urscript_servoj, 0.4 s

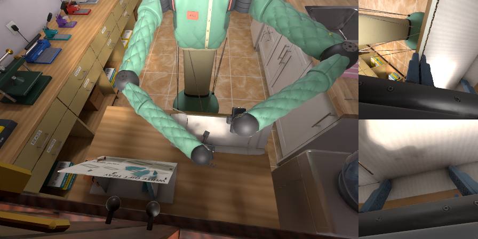R joints 73 14 -90 68 -75 100 -124, 780 51 18, -57 0 -82, 0 100 0, 110. L joints 84 42 -93 96 118 -106 -32, 690 196 177, -65 -1 -76, 76 0 -65, 1. Torso joints 719. Base. Camera 1145 20 868, -52 -10 -85, -11 99 -5
servoj([1.2771, 0.2400, -1.5760, 1.1865, -1.3172, 1.7406, -2.1721]) # right
rq_move(0) # right
servoj([1.4694, 0.7328, -1.6227, 1.6776, 2.0569, -1.8520, -0.5669]) # left
rq_move(253) # left
set_torso([0.719])
set_base([0.000, 0.000, 0.0000])

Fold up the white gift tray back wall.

servoj([1.3187, 0.2271, -1.5618, 1.1536, -1.3166, 1.7680, -2.1851]) # right
servoj([1.4646, 0.7769, -1.6195, 1.7819, 1.9701, -1.7746, -0.5325]) # left
rq_move(254) # left
set_base([0.000, 0.000, -0.0002])
